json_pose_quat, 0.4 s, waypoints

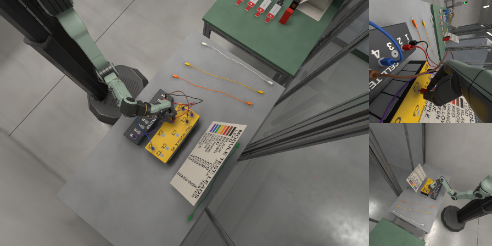R 639 -258 140, 62 -32 -72, 42 91 -4, 0, tips 22 43 149, 21 69 151, 8 53 80, -14 49 71. Base. Camera 781 -509 1289, -6 21 -98, 96 29 0
{"arm": {"position": [0.639, -0.258, 0.140], "rotation": [0.361, 0.191, 0.907, -0.099], "gripper": 0.000, "thumb": [0.022, 0.043, 0.149], "index": [0.021, 0.069, 0.151], "middle": [0.008, 0.053, 0.080], "ring": [-0.014, 0.049, 0.071]}, "base": [0.000, 0.000, 0.000]}

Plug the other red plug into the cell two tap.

{"arm": {"position": [0.638, -0.261, 0.128], "rotation": [0.359, 0.192, 0.908, -0.099], "thumb": [0.028, 0.080, 0.132], "index": [0.029, 0.032, 0.132], "middle": [0.008, 0.053, 0.079], "ring": [-0.013, 0.049, 0.070]}}
